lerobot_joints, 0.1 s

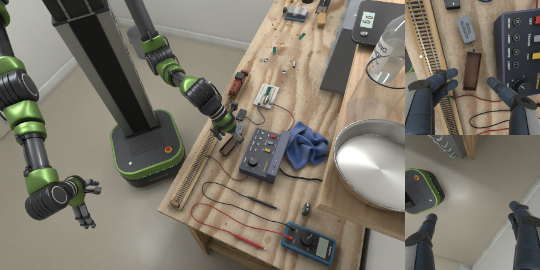R joints -6 62 15 15 -115 22, 687 -134 916, 0 0 -100, 97 -26 0, 126, tips 0 -75 146, 12 74 147, -12 74 147. L joints 12 21 90 -19 -71 -163, 639 393 929, 1 13 -99, 85 52 8, 52, tips 0 35 146, 12 -34 146, -12 -34 147. Torso joints 651. Camera 1125 213 1741, -55 10 -83, 33 94 -11
{"right_j1.pos": -5.8, "right_j2.pos": 62.3, "right_j3.pos": 15.2, "right_j4.pos": 14.7, "right_j5.pos": -114.9, "right_j6.pos": 22.4, "right_grip.pos": 100, "right_thumb_x.pos": 0.0, "right_thumb_y.pos": -74.8, "right_thumb_z.pos": 145.6, "right_index_x.pos": 11.5, "right_index_y.pos": 73.6, "right_index_z.pos": 146.7, "right_middle_x.pos": -11.5, "right_middle_y.pos": 73.6, "right_middle_z.pos": 146.7, "left_j1.pos": 12.2, "left_j2.pos": 21.3, "left_j3.pos": 90.0, "left_j4.pos": -19.0, "left_j5.pos": -70.5, "left_j6.pos": -162.8, "left_grip.pos": 41, "left_thumb_x.pos": 0.0, "left_thumb_y.pos": 34.9, "left_thumb_z.pos": 145.5, "left_index_x.pos": 11.5, "left_index_y.pos": -34.1, "left_index_z.pos": 146.5, "left_middle_x.pos": -11.5, "left_middle_y.pos": -33.9, "left_middle_z.pos": 146.7, "t1.pos": 651.4}

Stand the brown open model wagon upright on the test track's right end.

{"right_j1.pos": -5.8, "right_j2.pos": 62.3, "right_j3.pos": 15.2, "right_j4.pos": 14.7, "right_j5.pos": -114.9, "right_j6.pos": 22.4, "right_grip.pos": 100, "right_thumb_x.pos": 0.0, "right_thumb_y.pos": -74.8, "right_thumb_z.pos": 145.6, "right_index_x.pos": 11.5, "right_index_y.pos": 73.6, "right_index_z.pos": 146.8, "right_middle_x.pos": -11.5, "right_middle_y.pos": 73.6, "right_middle_z.pos": 146.8, "left_j1.pos": 12.5, "left_j2.pos": 20.1, "left_j3.pos": 86.5, "left_j4.pos": -18.4, "left_j5.pos": -65.5, "left_j6.pos": -162.9, "left_grip.pos": 41, "left_thumb_x.pos": 0.0, "left_thumb_y.pos": 34.9, "left_thumb_z.pos": 145.5, "left_index_x.pos": 11.5, "left_index_y.pos": -34.4, "left_index_z.pos": 146.1, "left_middle_x.pos": -11.5, "left_middle_y.pos": -34.0, "left_middle_z.pos": 146.6, "t1.pos": 651.4}
